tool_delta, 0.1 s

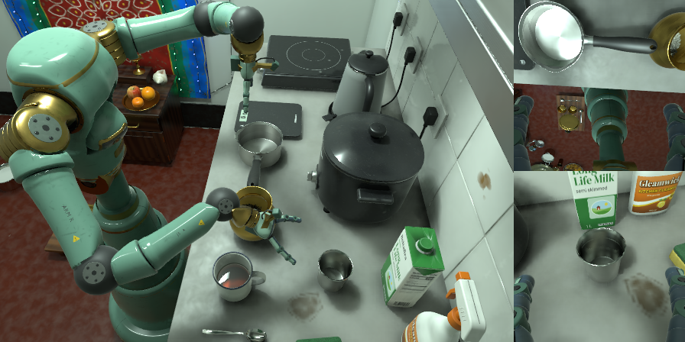R 78 659 387, 85 50 -16, -19 0 -98, 83, tips 0 -50 96, 0 50 97. L -21 513 684, 0 100 0, -10 0 -100, 83, tips 0 50 96, 0 -49 97. Camera 1720, 0 75 66, 100 0 0

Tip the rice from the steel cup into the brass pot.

done
